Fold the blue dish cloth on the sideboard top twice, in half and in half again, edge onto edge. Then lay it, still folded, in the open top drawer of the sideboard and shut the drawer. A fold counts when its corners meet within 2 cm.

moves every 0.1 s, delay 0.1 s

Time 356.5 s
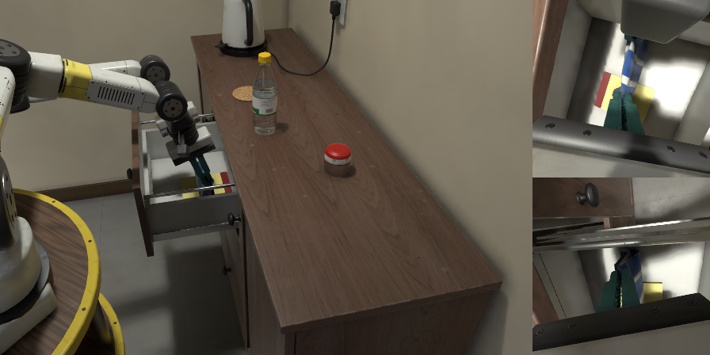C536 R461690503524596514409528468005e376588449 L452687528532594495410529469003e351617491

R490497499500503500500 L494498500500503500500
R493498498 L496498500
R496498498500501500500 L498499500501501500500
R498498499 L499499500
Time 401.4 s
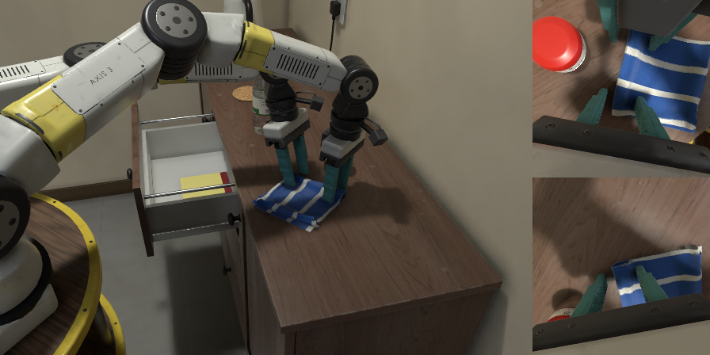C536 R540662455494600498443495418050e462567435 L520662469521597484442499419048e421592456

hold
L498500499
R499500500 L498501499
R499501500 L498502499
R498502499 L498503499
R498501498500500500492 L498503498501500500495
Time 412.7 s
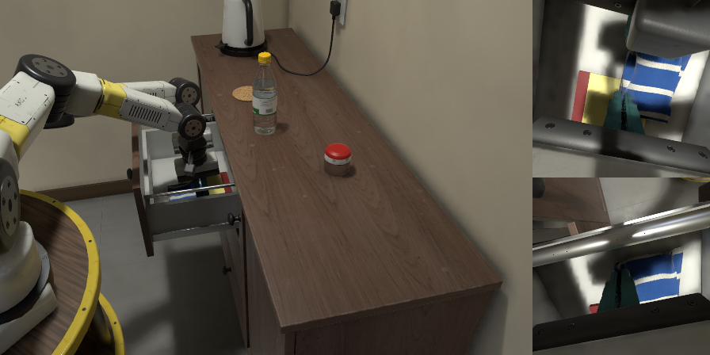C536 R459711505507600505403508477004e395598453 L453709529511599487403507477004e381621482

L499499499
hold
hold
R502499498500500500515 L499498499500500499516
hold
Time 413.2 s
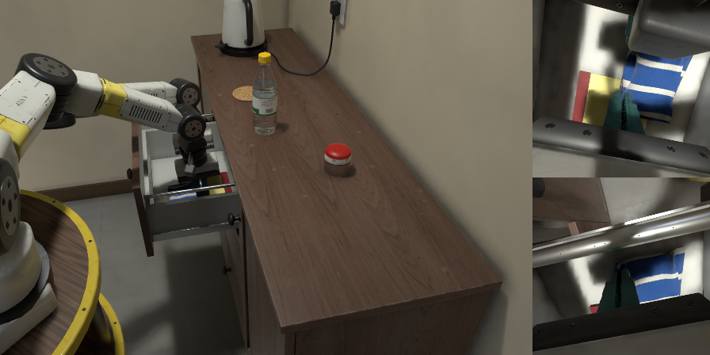C536 R459711505508600505403508476004e395598453 L453709529511599487403508477004e381621482

R502498498 L499498499
hold
hold
hold
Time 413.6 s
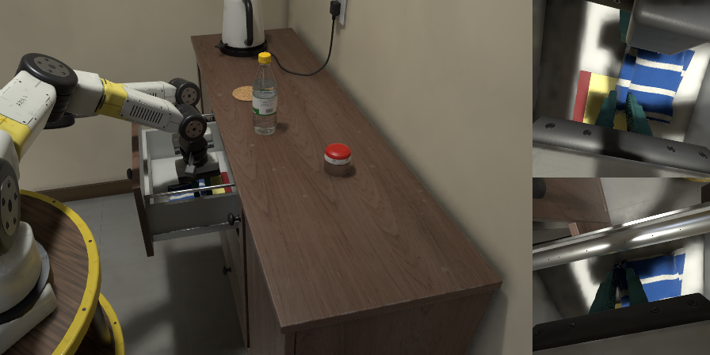C536 R459712505507600505403508477019e395598453 L453709529512598487403508477020e381621482

R501498500500500500506 L500498498500500500506
L501498498
R501498499 L501498499
R502497499 L501497499
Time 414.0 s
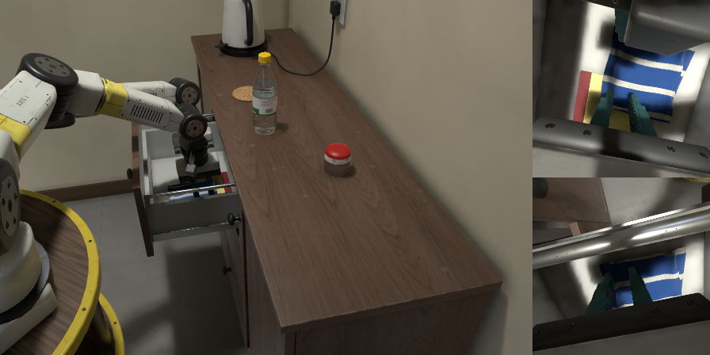C536 R459711505507600505403508477025e396598453 L454709529512598487403508477026e381621482

R502495500 L501494498
R501492500 L500492498
R499487499 L499487499
R497483498 L499480499501500501500
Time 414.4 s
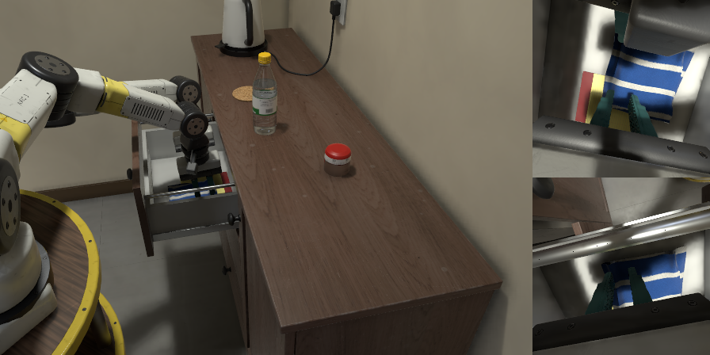C536 R460709505507600505403508477025e395595454 L454706529511598487403508477026e380619483

R494482497499500502503 L499471498e495490505
R489482495498500505500 L500463498501500501500e495487506
R484487494498500507500 L500458500503500502500e497481507
R478494493498500509500 L499455500504500504500e499477506
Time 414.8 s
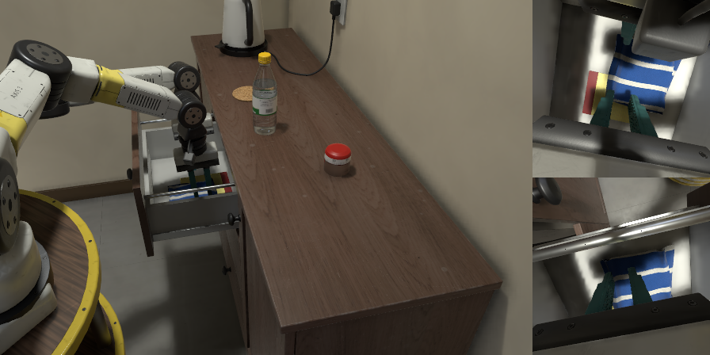C536 R456701504503600503403503476028e394589454 L454693530510599489403507477026e376613486

R475502492497500510500 L498456500504500504500e501477505
R475508491497500510500 L496458501504500504500e501477504
R476511491497500509500 L494463501504500504500e500480503
R480511493498500507500 L493470500504501504500
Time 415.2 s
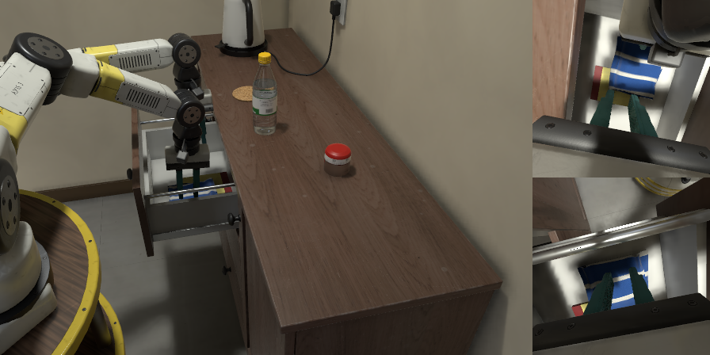C536 R446703501488599499403488477028e395589454 L453674530504600495403503478026e374603489

R484509494499500505500 L494478500504500504500
R490506496499500503500 L496485499
R494504497499500502500 L498490499501500501500
hold
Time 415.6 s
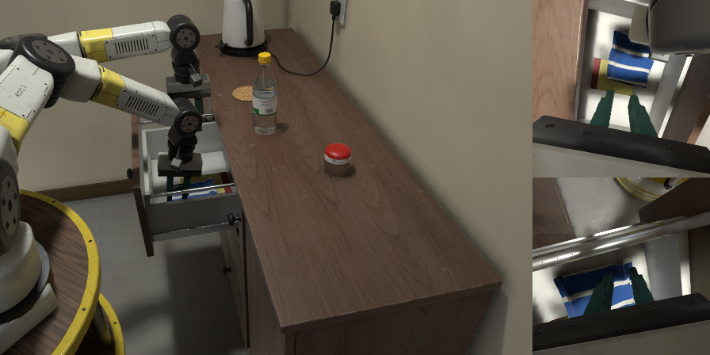C536 R439707499482598497404482477028e396590454 L451666531500600500402500478026e373598490

hold
hold
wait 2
R501499499 L501499498
hold
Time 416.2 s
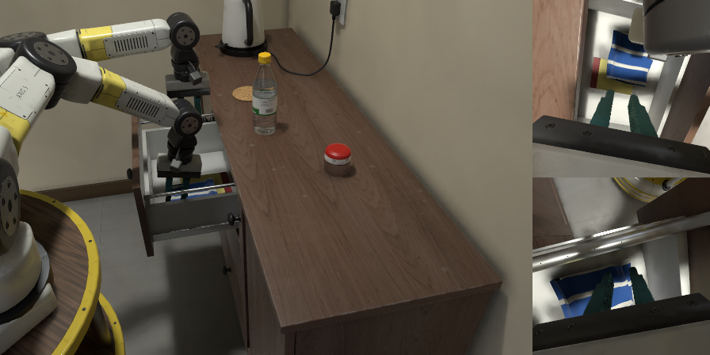C536 R439707499481598496405481477028e396590454 L451665531499600500402499478026e373598490

hold
hold
R500503498500500501495
R500507497
R501511497
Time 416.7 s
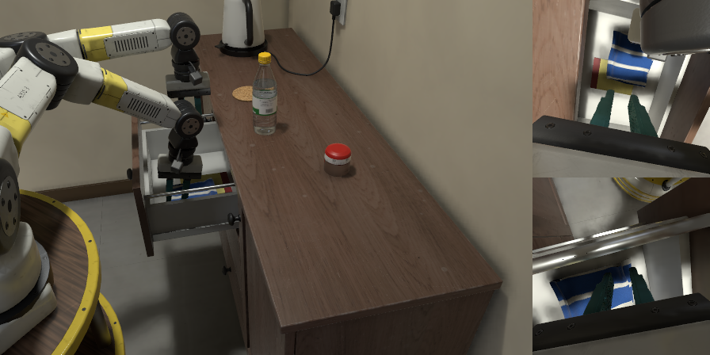C536 R439709498481598496405480477028e397592454 L451665531499600500402499478026e373598490

R501513498499500501500
R501513497
R500512497
R499507499 L500499498
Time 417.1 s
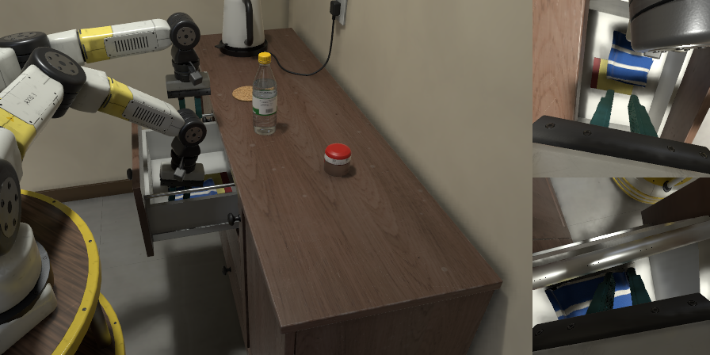C536 R440715497480598495405479477023e399596454 L451665531499600500402499478026e373598490

R500504499
hold
hold
hold
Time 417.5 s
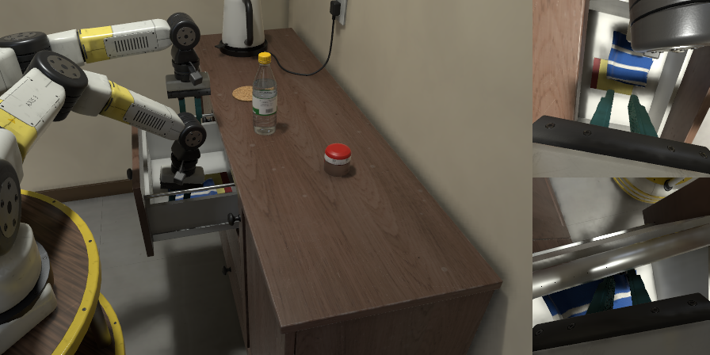C536 R440716497480598495405479477023e400597454 L451665531499600500402499478026e373598490

R500499499500500500495
R499500499500500500490
R498500498
R496500498501500500482
R495500498
R495500498
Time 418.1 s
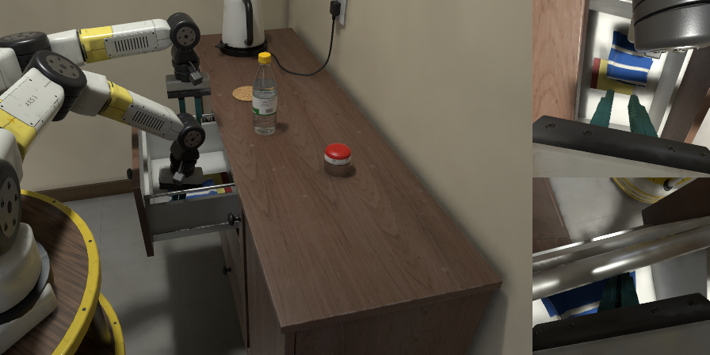C536 R438717497480598496405479477002e398597454 L451665531499600500402499478026e373598490

hold
R499499499
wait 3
R499499499
R499498498
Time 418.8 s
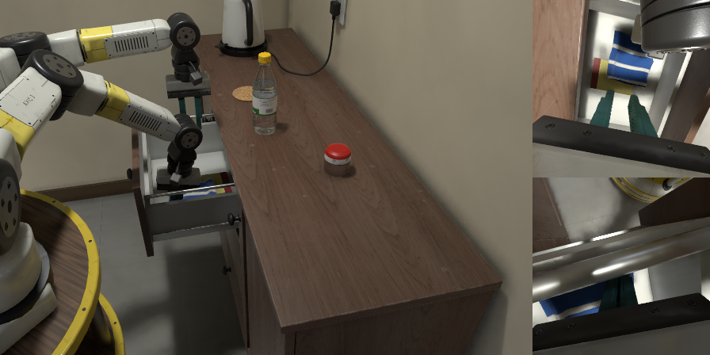C536 R437717497480598496405479477002e397596454 L451665531499600500402499478026e373598490

R497497498499499500500
R496497498498499501500
R495497497497500501500
R496498496497500501500
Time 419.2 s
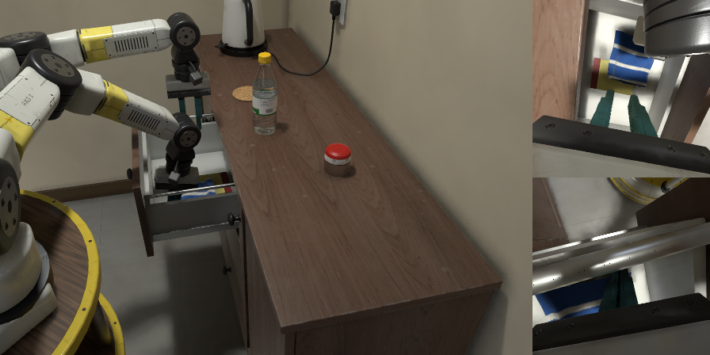C536 R436716496479598493405478477002e397596454 L451665531499600500402499478026e373598490

R496499497498499501500
R497500498499500501500
R499499498499500501500
R500499499
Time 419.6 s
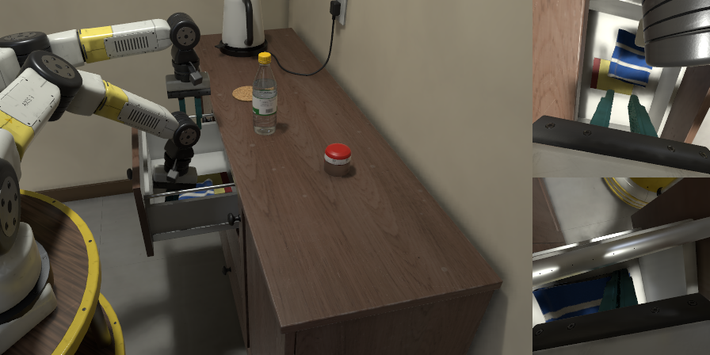C536 R434716496478597490406476477002e397597454 L451665531499600500402499478026e373598490

R500499499
hold
hold
R500498499
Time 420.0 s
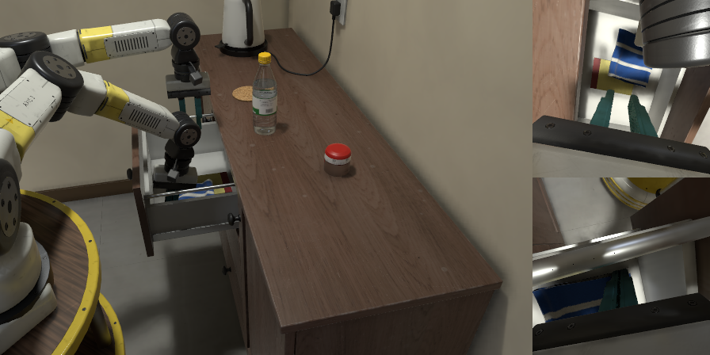C536 R434716496477597490406476477002e397597454 L451665531499600500402499478026e373598490

R501496499500500500527
R501494499
R501493499501500500534
R500494499
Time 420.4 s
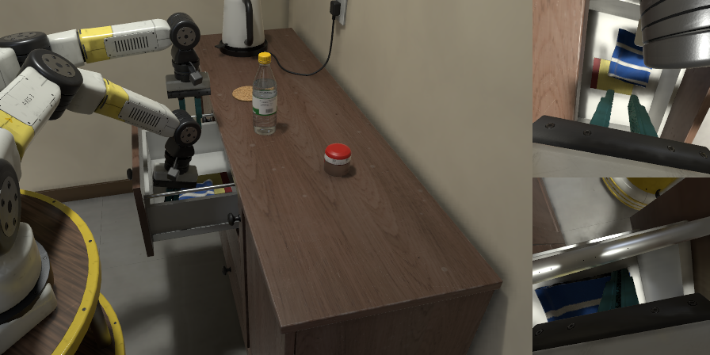C536 R435714496477597490406476477025e397595454 L451665531499600500402499478026e373598490

R500495498500500500513
R500495499
R501495500500500500507
R502493502501500499500
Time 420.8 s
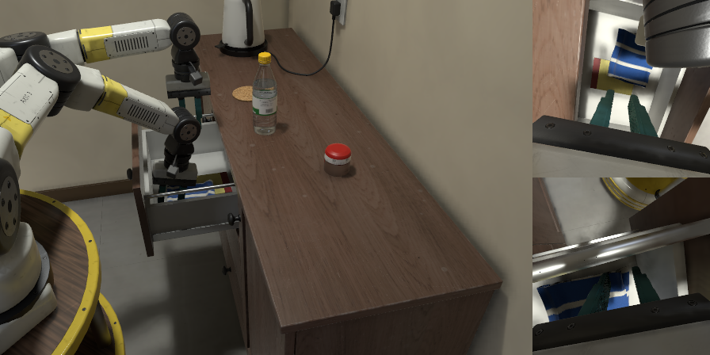C536 R435712496477597490406476477045e397594454 L451665531499600500402499478026e373598490

R505490503502501499500
R507487505503501498500
R508485506504500498500
R507487506503500498500
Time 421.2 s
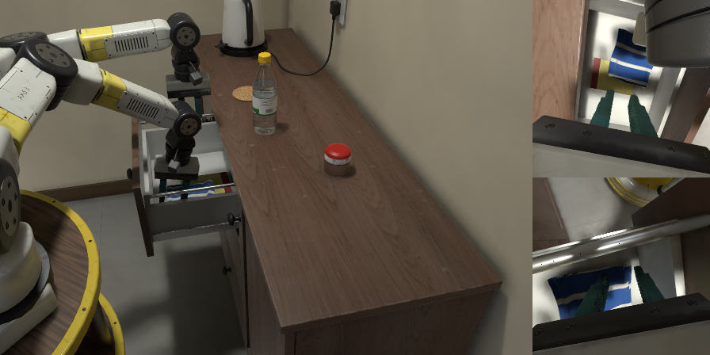C536 R437707498480598495405479477045e396590454 L451665531499600500402499478026e373598490

R505491503502501499500
R502495501
hold
hold
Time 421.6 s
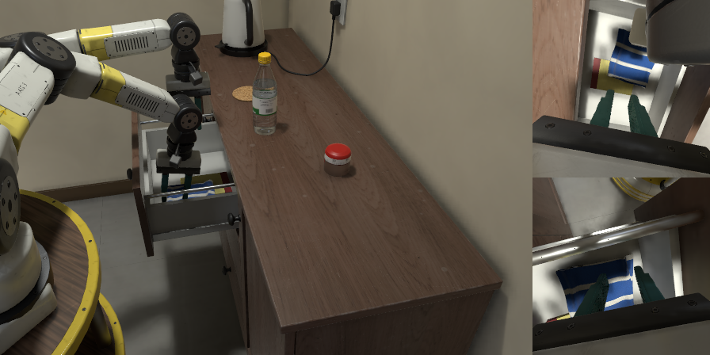C536 R439704499481598496405480477045e396588454 L451665531499600500402499478026e373598490

hold
R502503499500499498520
R503507498499499496525
R504511498498500494500
R505515498498500492500e492522498
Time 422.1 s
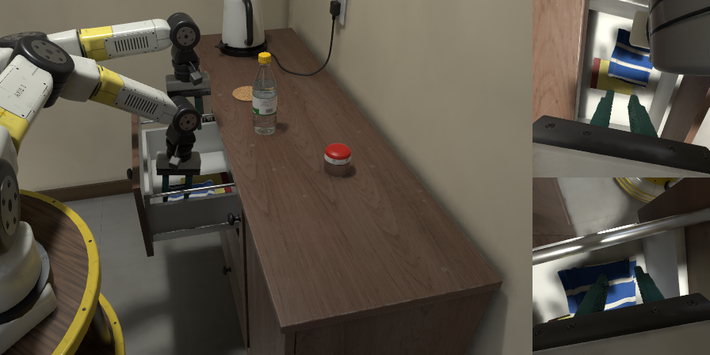C536 R440708499486599495404485477065e394591454 L451665531499600500402499478026e373598490

R504516498498499494500e494523498
R502515498499499496500e500519499
R501514498
R499511499
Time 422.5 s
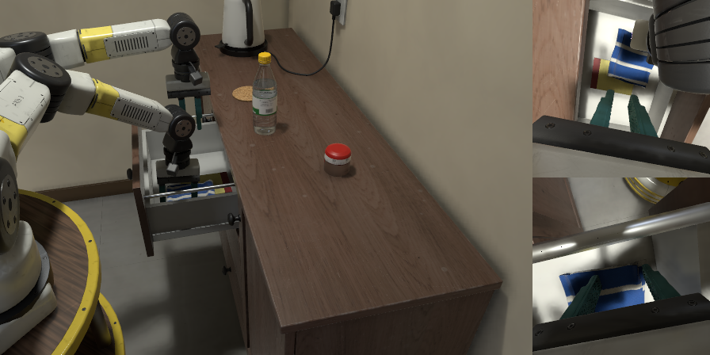C536 R441715499493599492403491476070e392598453 L451665531499600500402499478026e373598490

R499508499
R500505499500500500494
R501502499
R503500500500500500489
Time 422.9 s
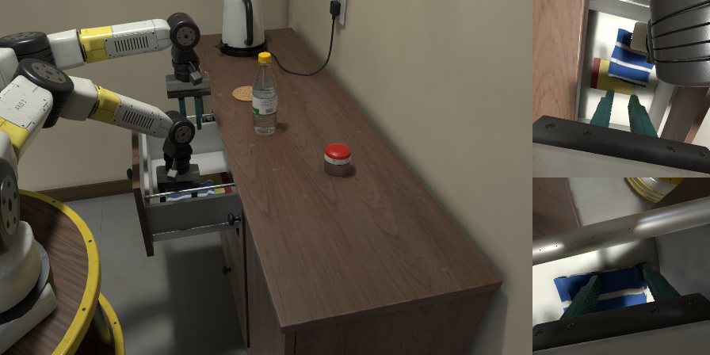C536 R441718499493599492403491476070e393600453 L451665531499600500402499478026e373598490

R503500500500500499500
R503501499501500497496
R502501500502500496500
R502500500501500496500
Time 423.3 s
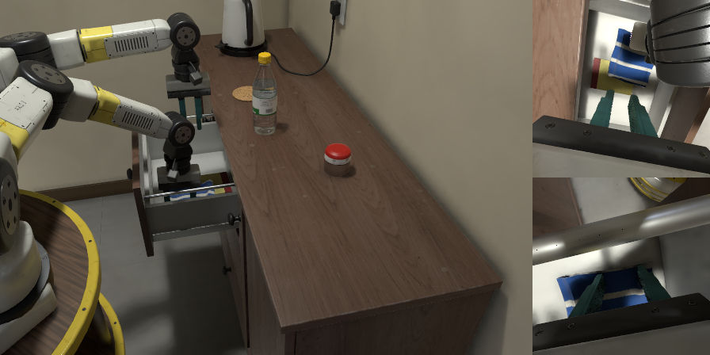C536 R442718499497600493403495476055e391601453 L451665531499600500402499478026e373598490

R501500499501500496500
R501501499501500497500
hold
hold
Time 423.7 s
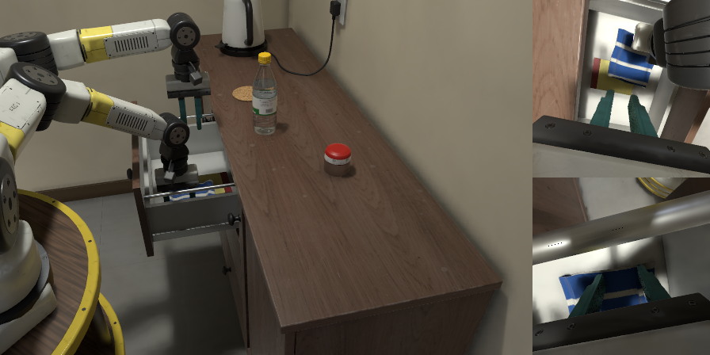C536 R443719499501600494403499476055e389602452 L451665531499600500402499478026e373598490

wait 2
R500500498
R500501498500500499500
hold
R499501499500500499506
R498501498
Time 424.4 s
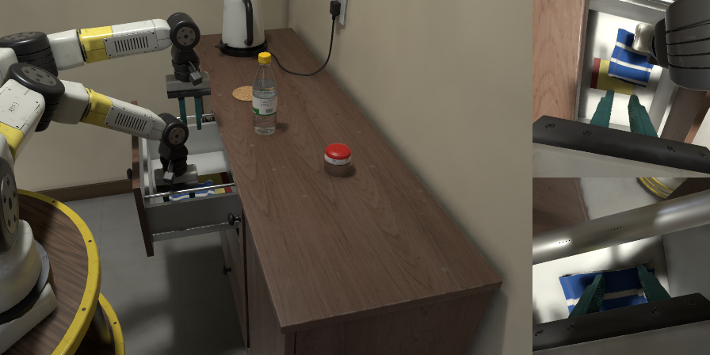C536 R442719499502600494403500476054e388602452 L451665531499600500402499478026e373598490

R497501498500500500512
R497501498
R497500498501500500506
hold
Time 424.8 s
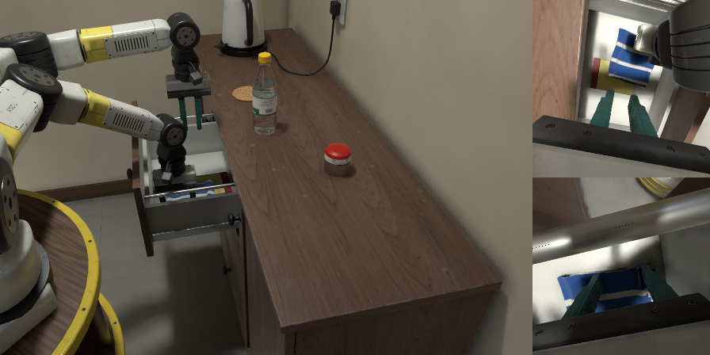C536 R441719499502600495403501476072e387602451 L451665531499600500402499478026e373598490

R499500498e507495502
Re516484505
R499500499e520482505
R498500499500500499504e514489503
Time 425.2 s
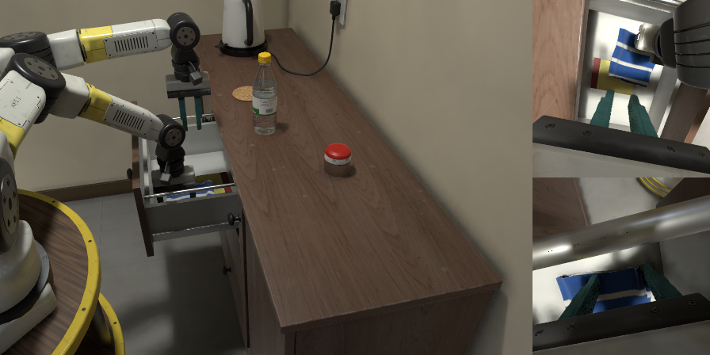C536 R441719499502600495403501476072e391595453 L451665531499600500402499478026e373598490

R498501498
R498500498
hold
R499501499
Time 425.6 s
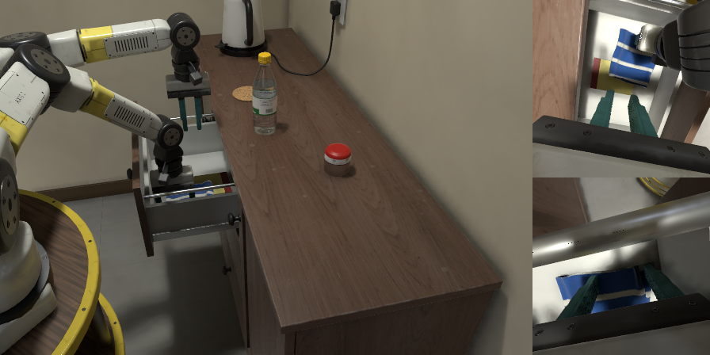C536 R440719499503600495403502476076e392593453 L451665531499600500402499478026e373598490

hold
hold
R500499498e506499501
R500496499500500500490e508495501
R501492500500500501500
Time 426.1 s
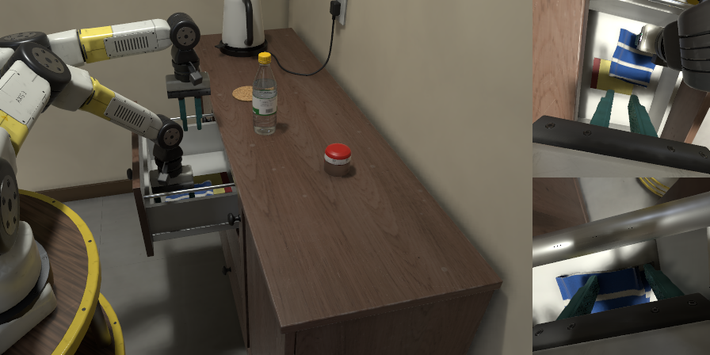C536 R440719498503600495403501476076e393592453 L451665531499600500402499478026e373598490

R501486500501501503490
R500482500501501507500
R499479501501500509489
R498479501501500510500
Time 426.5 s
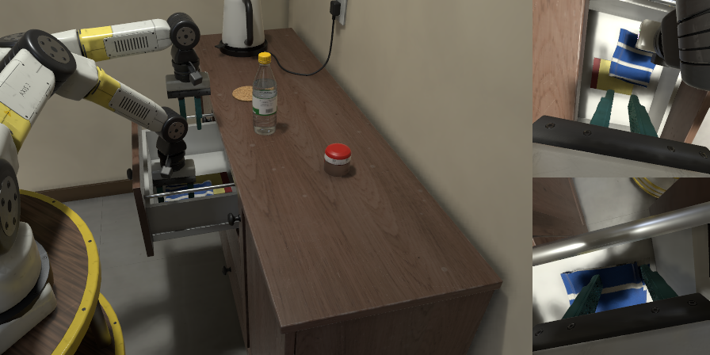C536 R440711499494600496403493477066e398585454 L451665531499600500402499478026e373598490

R498481501501501511500
R498486501501501509500
R499491501501500505500
R500495500500500502500
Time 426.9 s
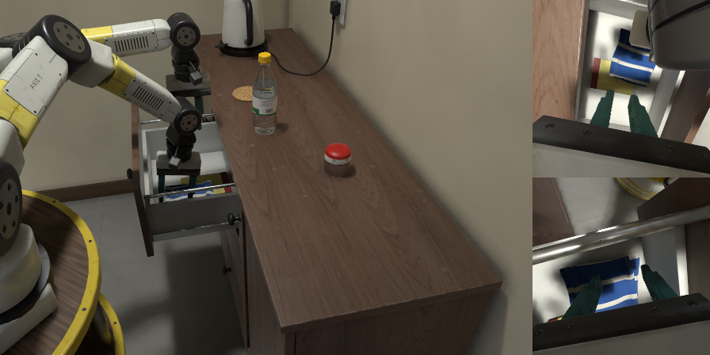C536 R439705500482598497404482477055e405580454 L451665531499600500402499478026e373598490

R500498499
hold
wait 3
R501502498500500498497
R503506497499500496500
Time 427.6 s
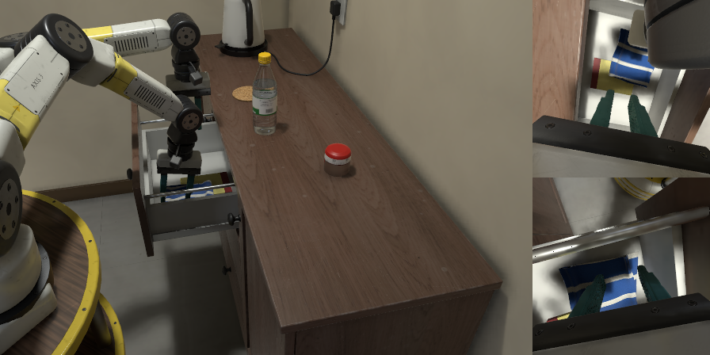C536 R439705500481598497404481477055e405580454 L451665531499600500402499478026e373598490

R504511497498499493500
R505514496498499491500
R504514497499500491500
R504513497500500493500
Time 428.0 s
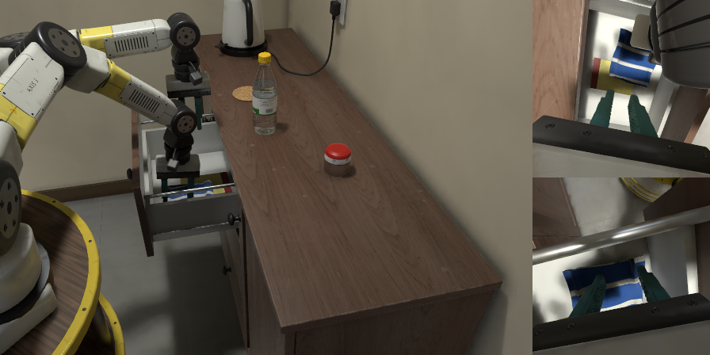C536 R441711499492600494403491477052e399586454 L451665531499600500402499478026e373598490

R502509498500500495500
R501505499500500497500
R501504499
R502505499
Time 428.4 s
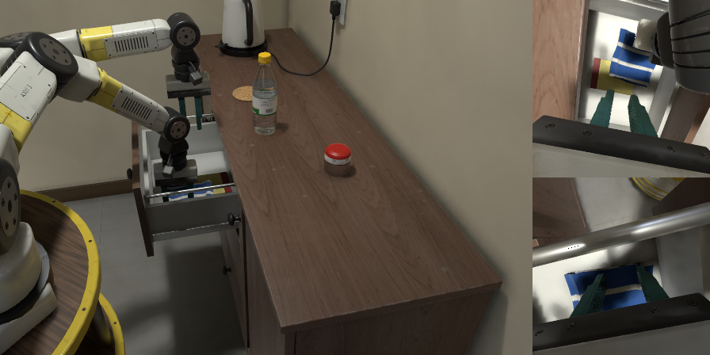C536 R442715499499600494403497477052e396589454 L451665531499600500402499478026e373598490

R504505500
R504504500
R504503500
R503503500
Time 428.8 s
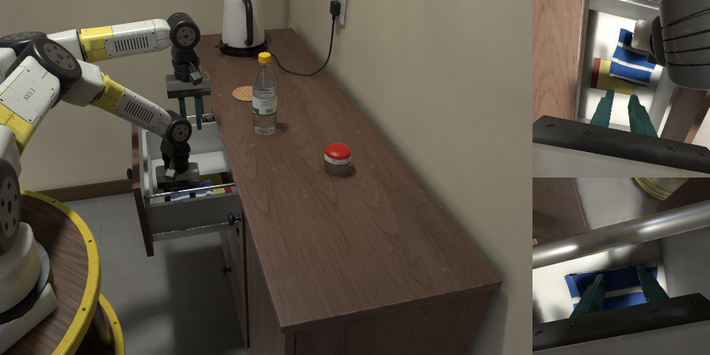C536 R443717499499600494403497477052e398591454 L451665531499600500402499478026e373598490

R502503499
hold
R500500499
hold
